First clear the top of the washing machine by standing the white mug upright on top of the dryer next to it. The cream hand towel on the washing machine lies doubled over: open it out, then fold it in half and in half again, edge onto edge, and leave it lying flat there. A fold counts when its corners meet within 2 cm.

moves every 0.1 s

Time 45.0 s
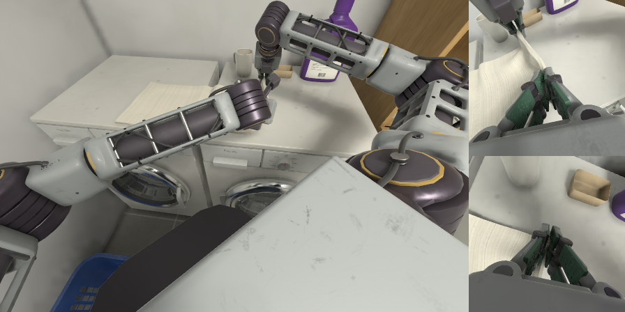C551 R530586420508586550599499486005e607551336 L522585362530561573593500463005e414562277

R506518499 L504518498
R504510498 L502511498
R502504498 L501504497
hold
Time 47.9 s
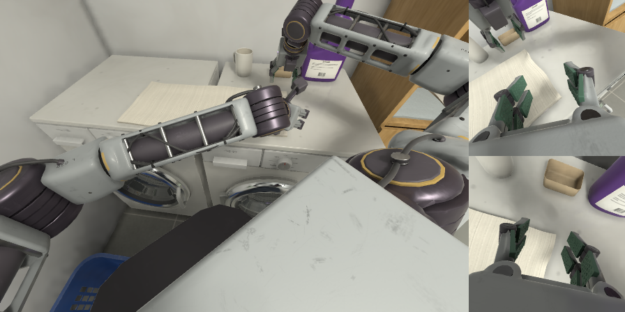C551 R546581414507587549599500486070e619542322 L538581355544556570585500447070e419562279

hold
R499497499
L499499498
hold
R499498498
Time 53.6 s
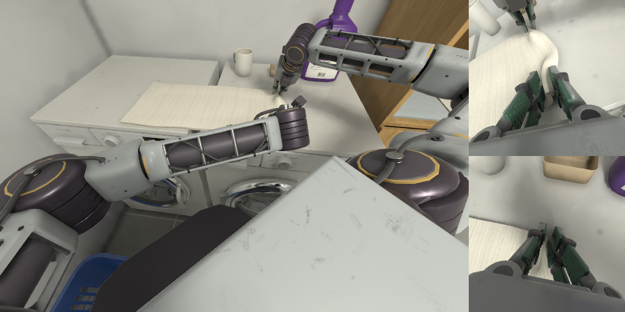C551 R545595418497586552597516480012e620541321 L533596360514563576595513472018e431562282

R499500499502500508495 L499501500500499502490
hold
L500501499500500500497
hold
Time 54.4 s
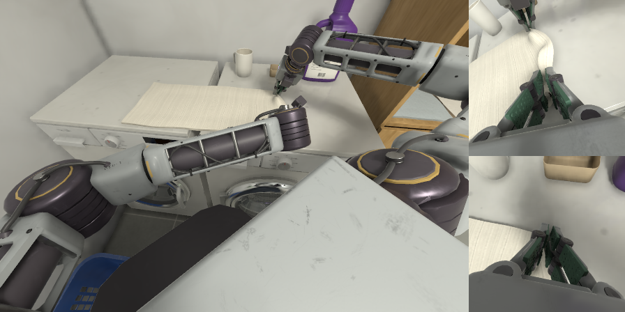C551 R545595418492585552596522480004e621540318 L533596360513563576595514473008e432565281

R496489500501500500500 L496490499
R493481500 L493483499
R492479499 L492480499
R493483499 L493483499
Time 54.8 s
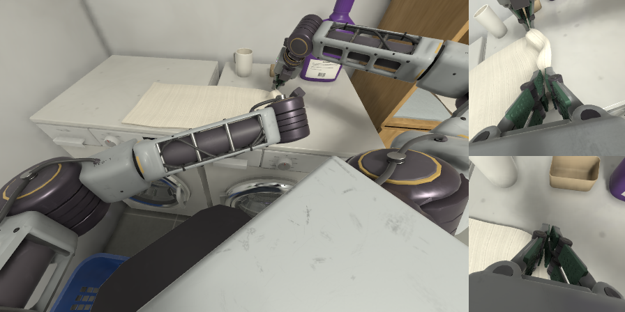C551 R542588418492584553596522480004e621540319 L530590360513563576595514473007e429564281

R496489500500500500490 L496489500
R498494499 L499495500
L500497499
hold
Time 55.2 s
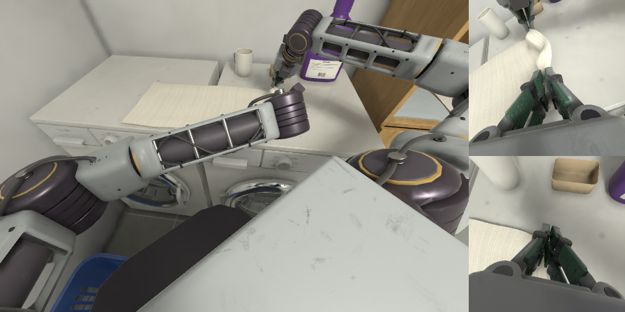C551 R541587418492584553596522480004e620541320 L530588360513563576595514473007e429563281

R500498499
R500498499
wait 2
R496494499500499497500 L496494498499500498500
R490488501499498494500 L492488497499500496500
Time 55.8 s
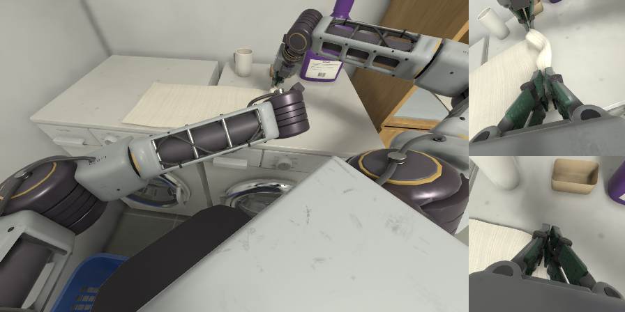C551 R541586418493585553596520481004e619541321 L529587360513564576595513473007e428563281

R483481502498498491500 L487481496498500494500
R478476503498497488500 L483476496497500493500
R474471503499497488500 L478471497498500493500e481496496
R471469503499498490500 L475468498500499494500
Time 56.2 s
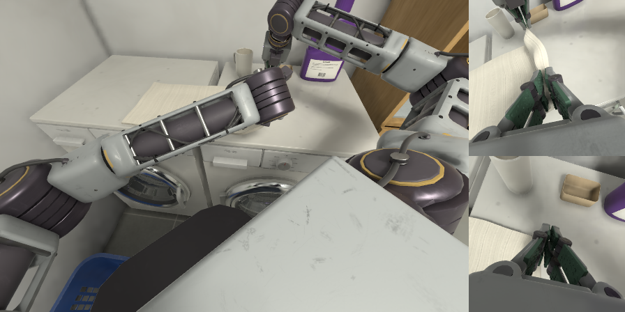C551 R532577420503586550599505485003e610549334 L522578359519564574596503472007e420563279

R469466503500498494500 L471466500
R466464503502499497500 L468465501502499499500
R466463503e461503527 L466464502503499499500
R465463503502500499500e458501525 L465463502503499499500
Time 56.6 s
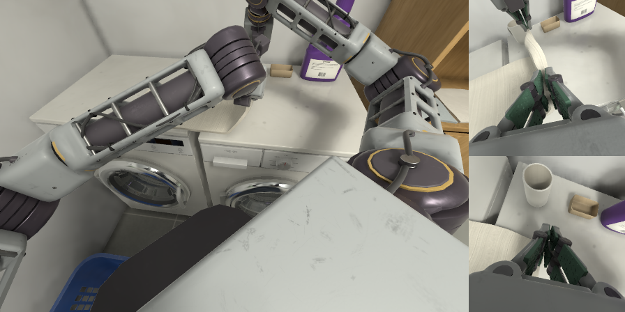C551 R518562422508586550599499486003e593553347 L509563360521562576597500474007e410559276

R463465503503500500500e459498522 L463466503502498500500
R461471503504500500500e459496519 L462470504501498500500
R458476503506499499500 L459478504499499500500
R454480503507498499500 L455481505498499500500
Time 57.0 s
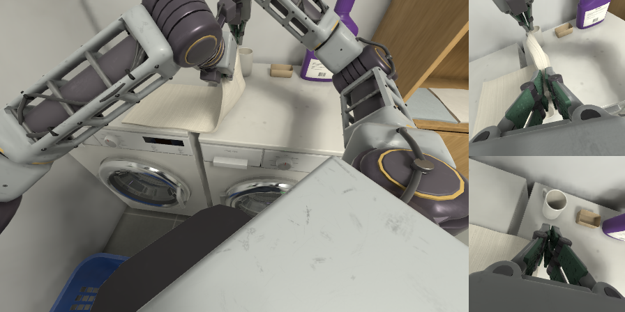C551 R501550424508583555599500487003e575552356 L492550363519561577597500476007e401556272

R453485502508498499500 L454486506497498501500
R454488502508498500500 L455489506497498501500e481494488
R457498503507498500500 L457499505497498501500
R460511503505498500500 L459512505496499501500
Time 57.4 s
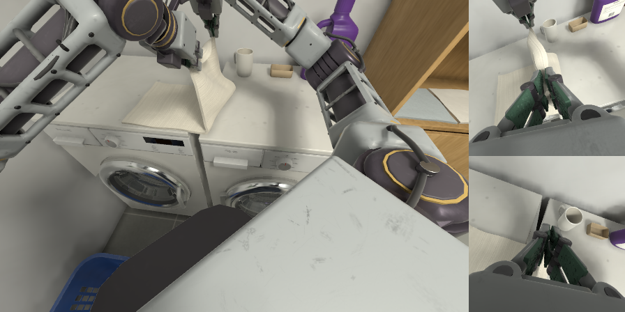C551 R482546426507577563599499489003e559551360 L472547366517564575598500478007e393555266

R461523503503498500500 L462523505496499501500
R462529503502498500500 L462528505496499501500
R463530502502498500500 L463531504496499501500
R464530502502498500500 L464531504496499501500
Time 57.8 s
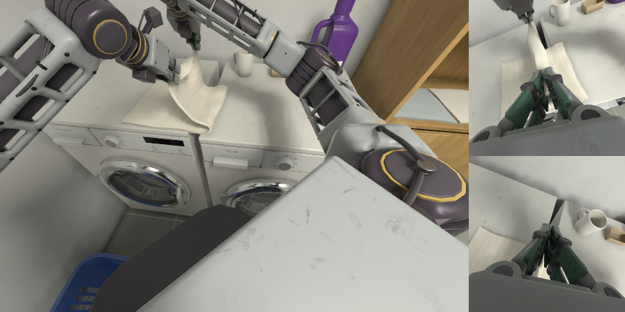C551 R465558428506575565600499491003e548555360 L456560369515569570598500479007e386561260

R466528502e478508498 L466528504496499501500
R469528502502499501500 L469527504497500501500
R473526501502499501500 L472525503498500501500
R475525501502499500500 L474524502
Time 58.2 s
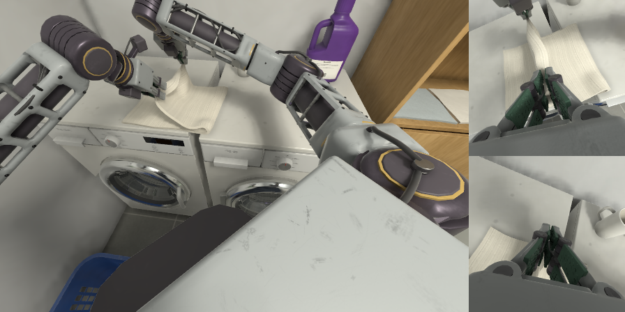C551 R451571430506574567600499492003e538558360 L442572371514573567598500479007e382567255

R476524501 L475523502499499500500
R476523501502500500500 L476524502498500500500
R480519501 L479520501
R485514500 L485514501e496503494
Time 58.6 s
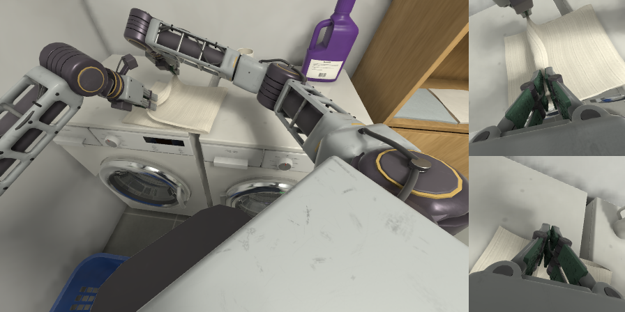C551 R441582431506572569600499492003e530562358 L432583372514574565598500479007e380571250

R492506499501499501500 L492506500e498499498
hold
hold
hold
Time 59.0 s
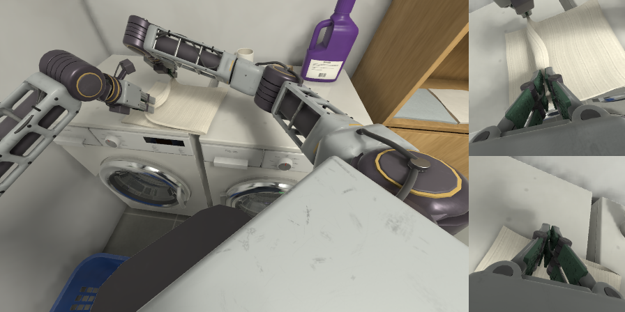C551 R439584432505572569600500493003e528563358 L430585373514574565598500479007e378571249

hold
R499499499 L499499498
R496499499 L497499498
R493500500 L494500499
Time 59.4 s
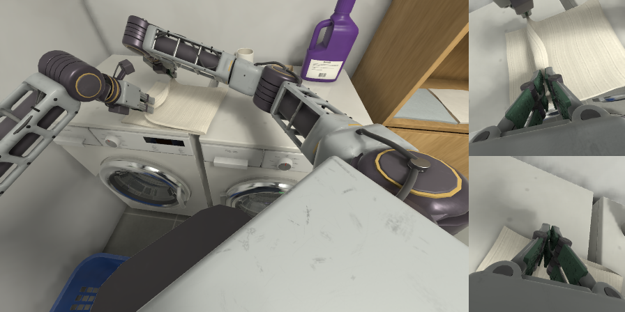C551 R438584432505572569600500493003e528563357 L429585373514574566598500479007e378571249

R488501502 L491502499
R484502503 L488503499
R483503502 L486504499
R483503501 L486505499
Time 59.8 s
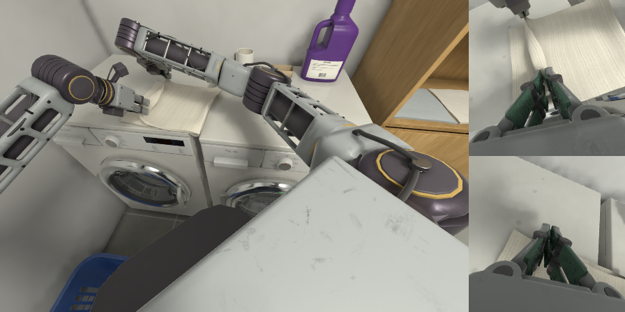C551 R431586434505572569600500493003e520562355 L424588373514574566598500479007e377572247

R484504501 L488506499
R485505501 L488506500
R488505501 L490505500
R491503500 L493504499
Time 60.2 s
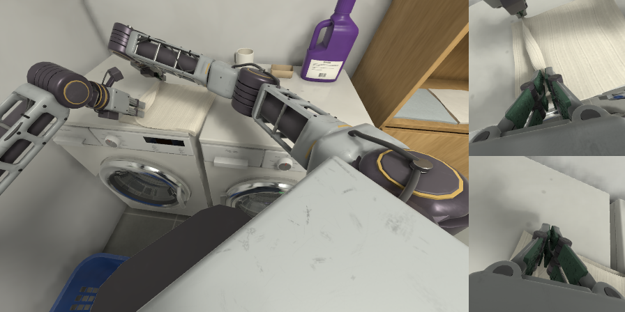C551 R425589435505572569600499493003e513561353 L419591374514574566598500479007e377574245

R496500499 L497501499
L499499499
hold
hold
hold
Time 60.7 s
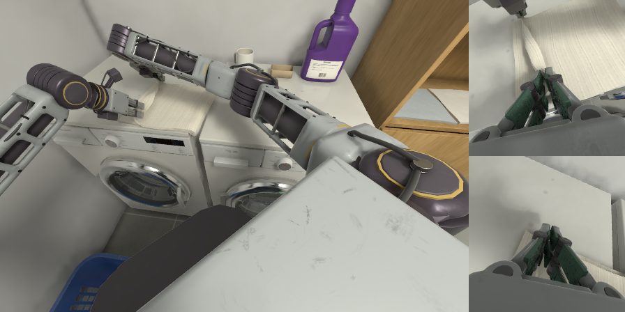C551 R424589435505572569600500493003e512561352 L419591374514574566598500479007e376574245

hold
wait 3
R498497501 L498497500
R495496502501500500500 L494496501
R491496503 L491496503
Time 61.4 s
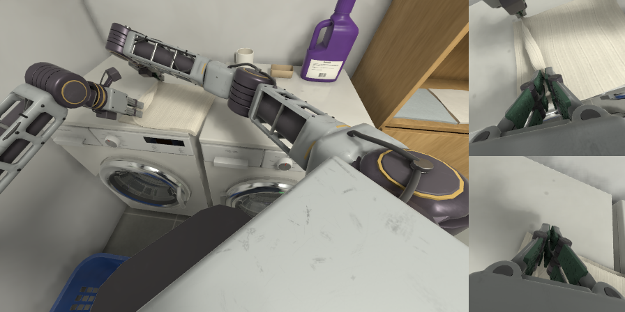C551 R423589435505572569600500493003e510561351 L417591374514574566598500479007e376574245

R489497504 L489496504499500501500
R491498504501500501500 L490498503
R495500502 L493500501
R498500500
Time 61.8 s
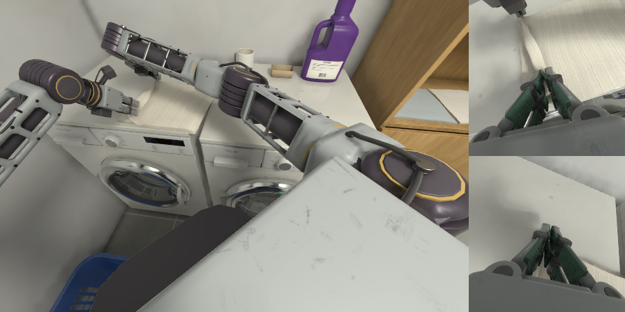C551 R419589437505572569600500493003e504559349 L413591376513575565598500479007e377573246

R500499499
L500498498
hold
hold
R501499499500500500510 L500499499500500500504
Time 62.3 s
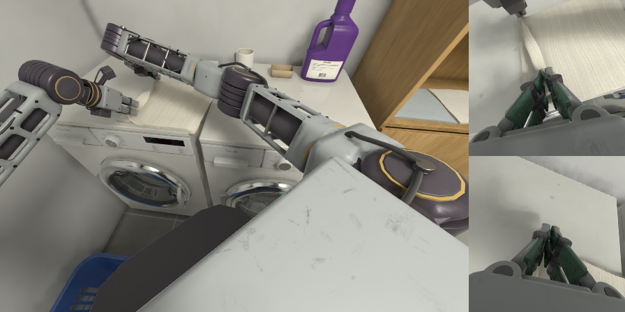C551 R418589437505572570600500493003e504559349 L413591376513575565598501479007e377573246

R500499499500500500519 L500500499500500500515
R499500499 L499501499
R499500498500500500515 L498501499501500500509
R499500498 L498501499501500499500
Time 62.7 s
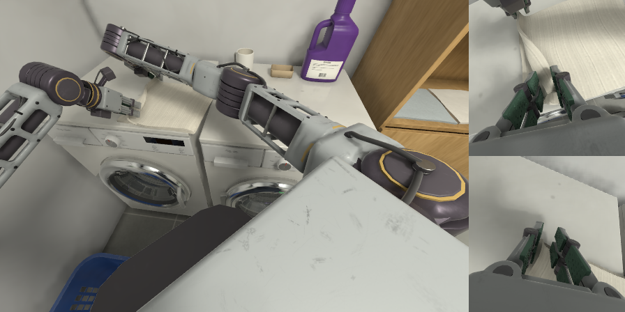C551 R418590437505572569600500493030e503559348 L412592376513574565598501479030e376574245

R498500498 L496500499
R495499499501500500500 L490500500
R492499499502500500503 L484500501501500500503
R490498499502500500500 L478499502502500500500
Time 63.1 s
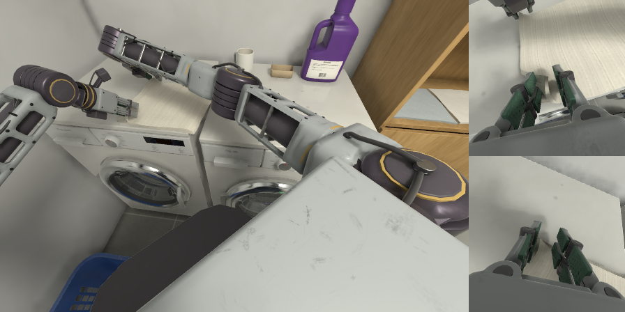C551 R415591438505571570600500493033e499558346 L408592377514574566598500479034e376574244

R489498499502500500504 L475498502502500500504
R489495499503500500500 L477495502502500500500
R492491498503500500507 L480491501502500499507
R500479495503499500500 L490479500502500499500
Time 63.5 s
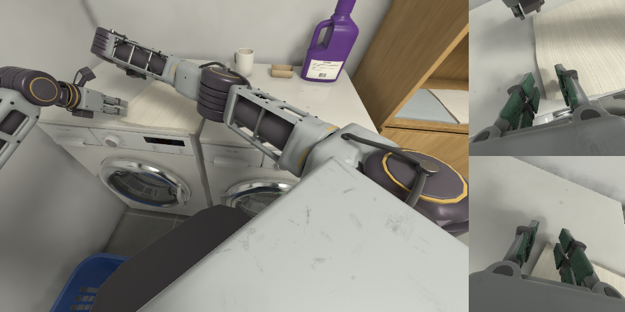C551 R410590438505569572600500492044e492555341 L398591378515572568598500479045e375574242

R507470493503499500500 L501469498503500500500
R510471495503500500500e509492508 L507469498
R507477496 L506477498502500500500
R504487497 L503487499
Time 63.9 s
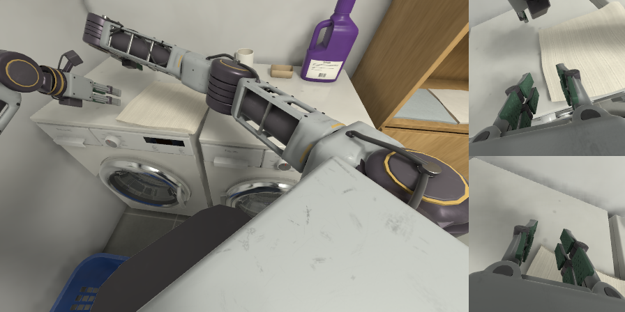C551 R412578436505566575600500493045e498553345 L399580378515569571598500479045e373571243

hold
hold
hold
hold
hold
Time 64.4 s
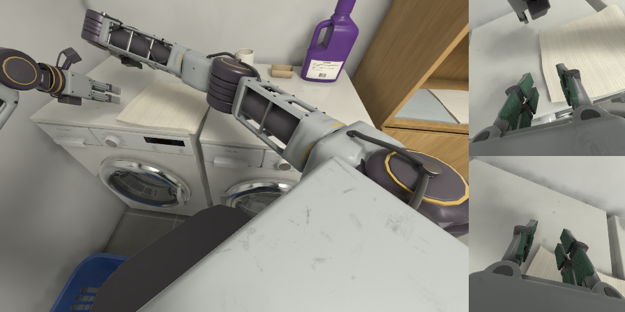C551 R412578436505566575600500493045e498553346 L399579378515569571598500479045e374570243

R503498499 L501498499
hold
R503498498 L502498499
hold
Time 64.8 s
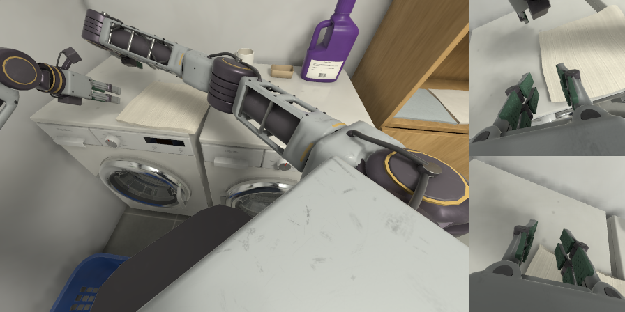C551 R413578436505566575600500493045e499553346 L399579378515569571598500479045e374570243

hold
hold
R501499496500499500500 L500499497501501502500
R501500493500497500503 L500500494502503505503
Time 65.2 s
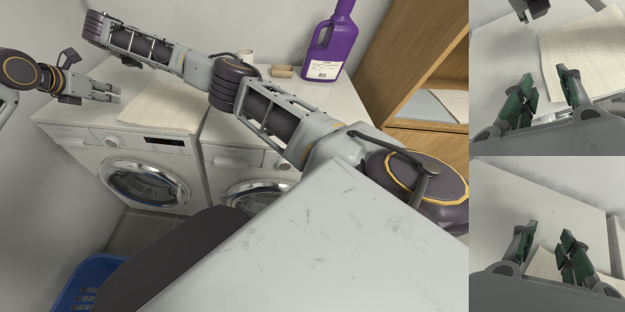C551 R413578436505566575600500494045e500553346 L399579377515569571598501478045e374570242

R502501488499494500500 L499500490503505508500e494499491
R502501485499492499504 L499500487504507511505
R502502483499490499500 L499500486505509513500
R501502482498490500500 L499502485505509514500
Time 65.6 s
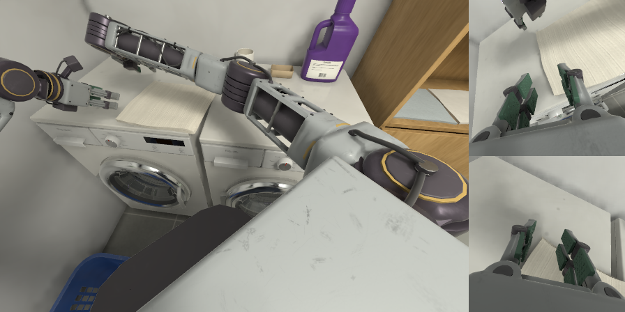C551 R413578430497566575600499505049e508557351 L398580373512567574593518469050e370571236

R502503482498490500500 L498502484505509514500
R501502481498490499500 L498501484505510514503
R501503482498490499500 L499501485505510514500
R501502482499490500504e514505505 L499501485505509514500
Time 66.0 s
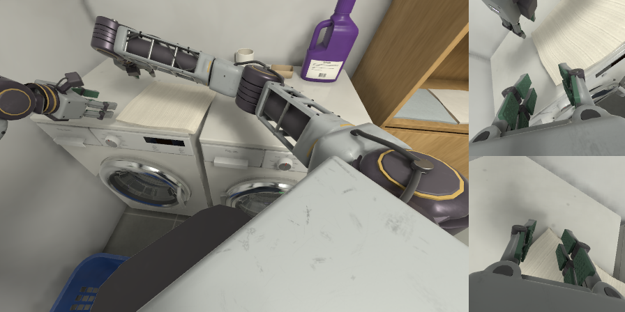C551 R413580422486568572598499521049e516561354 L397581366509563577582540459053e366571228

R502502482499490500500e516504505 L499501485505509514500
R501502482498490499504 L499501485505509514504
R501503482498490499500 L499502485505510514500
R501502482498490500500 L498501485506510514500
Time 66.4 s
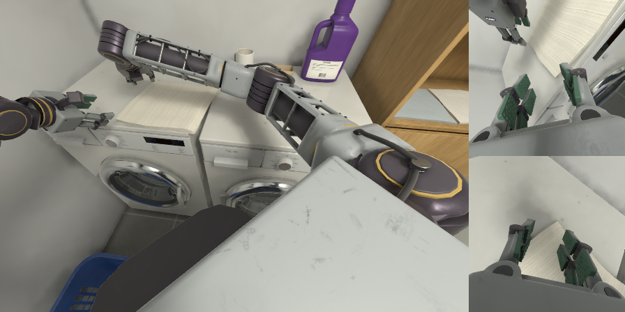C551 R413581415476570568594498535054e524563357 L397582360507558581565559452057e363572219

R501501482498490500500 L498501484506509514500
R501501482498490499503 L499502484505509514503
R502502482499490499500 L499501485505509514500
R502502482499490500500 L499501485505509514500
